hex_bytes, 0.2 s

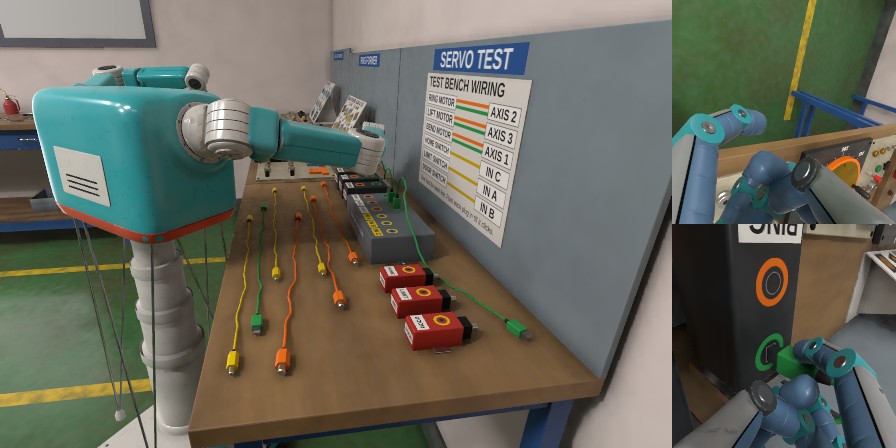R 103 340 1367, -4 62 78, 58 -62 53, 0, tips 0 26 79, 18 0 126, 0 19 126, 15 0 93. L -510 225 1483, -22 82 53, -87 -41 26, 0, tips 0 -26 78, 25 0 123, 0 -25 124, 15 0 92. Base. Camera 1256, 0 39 92, 100 0 0

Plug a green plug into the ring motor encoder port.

7EF7FA804800800800FFF800800800800800800800800800800800800800800800800800800FFF800800800800800800800800800800800800800800800
